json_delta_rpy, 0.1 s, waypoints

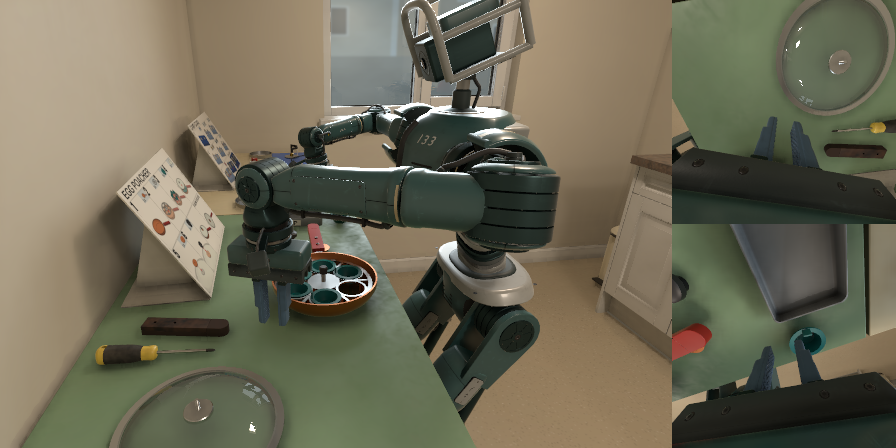R 278 -356 82, -22 6 -97, -20 -98 -1, 30. L 441 329 147, 0 0 -100, 93 -36 0, 21. Base. Camera 420 859 514, -13 -91 -38, -99 14 0

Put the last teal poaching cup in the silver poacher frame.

{"right": {"position": {"x": -14.0, "y": -37.1, "z": -11.2}, "rotation": {"roll": -0.6, "pitch": 0.5, "yaw": -0.2}}, "left": {"position": {"x": 0.0, "y": 0.0, "z": 0.1}, "rotation": {"roll": 0.1, "pitch": 0.0, "yaw": 0.0}}, "base": {"forward": 0.1, "left": -0.5, "turn_left": 0.0}}
